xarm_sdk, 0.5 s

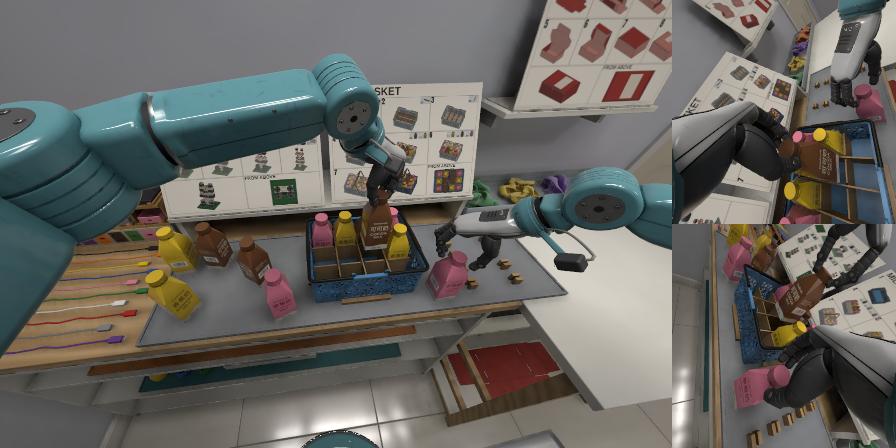R 407 -317 142, 0 0 -100, 74 67 0, 46, tips 15 16 125, 21 77 125, 4 77 125. L 507 -165 248, 4 1 -100, -58 81 -2, 22, tips 16 -27 124, 21 -65 126, 4 -63 125. Camera 168 -14 517, 71 -13 -69, -18 -98 0
right.set_servo_cartesian([407.2, -316.8, 141.9, -179.9, 0.1, 131.9])
right.set_gripper_position(408)
right.move_thumb(14.9, 16.2, 124.5)
right.move_index(21.0, 77.2, 125.4)
right.move_middle(3.9, 77.3, 125.0)
left.set_servo_cartesian([507.5, -164.9, 248.2, -178.8, 2.3, -144.2])
left.set_gripper_position(194)
left.move_thumb(16.0, -27.0, 123.9)
left.move_index(21.4, -65.1, 125.6)
left.move_middle(3.7, -62.7, 125.0)

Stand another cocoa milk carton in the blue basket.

right.set_servo_cartesian([407.3, -316.9, 142.1, -179.9, 0.1, 131.9])
right.set_gripper_position(409)
right.move_thumb(15.1, 16.6, 124.5)
right.move_index(20.9, 77.1, 125.3)
right.move_middle(3.9, 76.6, 124.9)
left.set_servo_cartesian([509.2, -165.4, 227.2, -178.4, 2.8, -144.5])
left.set_gripper_position(65)
left.move_thumb(19.5, -55.1, 113.4)
left.move_index(20.5, -44.1, 117.6)
left.move_middle(4.7, -54.6, 121.5)
